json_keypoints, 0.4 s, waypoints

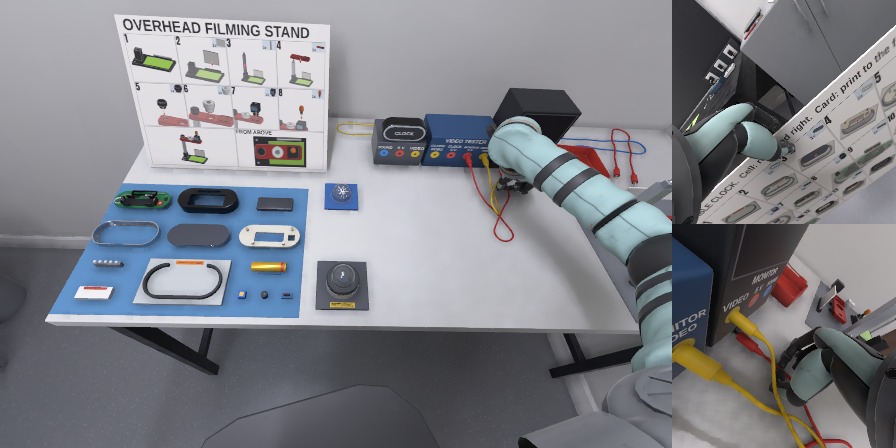R 501 -555 802, 17 -2 -99, -29 -96 -3, 0, tips 14 28 90, 17 41 91, 6 37 57. L -127 631 768, 0 -1 -100, 0 -100 1, 0, tips 12 -38 104, 17 -48 105, 1 -47 105. Base. Head -14 46. Camera 155 -20 1318, 55 -17 -82, -24 -97 4
{"right": {"points": [481.2, -552.7, 920.6, 504.4, -545.3, 802.7, 498.6, -564.5, 802.1], "thumb": [14.3, 28.1, 89.7], "index": [17.3, 40.6, 90.7], "middle": [5.7, 36.6, 57.0]}, "left": {"points": [-126.6, 632.2, 887.9, -127.2, 620.8, 768.0, -127.1, 640.8, 767.7], "thumb": [11.9, -38.0, 103.6], "index": [16.9, -47.6, 104.6], "middle": [1.5, -47.4, 104.8]}, "base": [0.0, 0.0, 0.000], "head": [-0.250, 0.798]}

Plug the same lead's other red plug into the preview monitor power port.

{"right": {"points": [439.2, -578.8, 921.8, 460.7, -566.8, 804.0, 459.1, -586.7, 803.3], "thumb": [15.3, 30.5, 89.7], "index": [17.3, 37.8, 88.9], "middle": [5.7, 36.6, 57.4]}, "left": {"points": [-126.9, 632.1, 888.5, -127.3, 621.0, 768.6, -127.2, 641.0, 768.4], "thumb": [16.0, -63.8, 88.8], "index": [16.4, -30.3, 96.0], "middle": [3.6, -36.8, 99.0]}, "base": [0.0, 0.1, 0.000]}
